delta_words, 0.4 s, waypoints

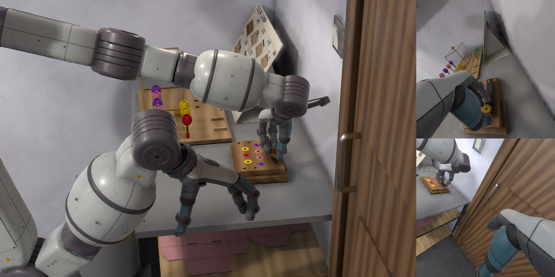R -15 810 1117, 0 100 0, 91 0 42, 119, tips 21 -13 152, 30 130 154, 6 130 155. L 155 986 1675, 0 100 1, 43 0 -90, 25, tips 21 -35 154, 34 -80 155, 9 -80 154. Base. Camera 1068, -2 49 87, 100 3 0

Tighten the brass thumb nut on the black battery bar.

R right 0 L left 1 down 2 away 1 close 1t500499499i500499500m500500500 B500500500
